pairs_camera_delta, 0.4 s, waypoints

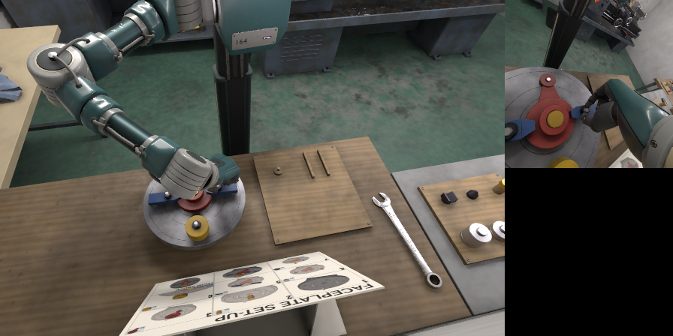R -89 43 735, -3 58 81, 48 -71 52, 4, tips 14 33 124, 16 61 125, 6 43 70, -10 41 61, -21 39 55. Base. Camera 734, 2 -58 -82

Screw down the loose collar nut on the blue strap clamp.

position x=+0 y=+0 z=+0 rotation rx=-1.6 ry=+29.4 rz=+40.8 grip=-4 thumb thumb_x=+2 thumb_y=+10 thumb_z=-3 index index_x=+2 index_y=-11 index_z=-4 middle middle_x=+0 middle_y=+0 middle_z=-4 ring ring_x=+0 ring_y=+1 ring_z=-4 little little_x=+0 little_y=+0 little_z=-2 | base forward=+0 left=+0 turn_left=+0.0
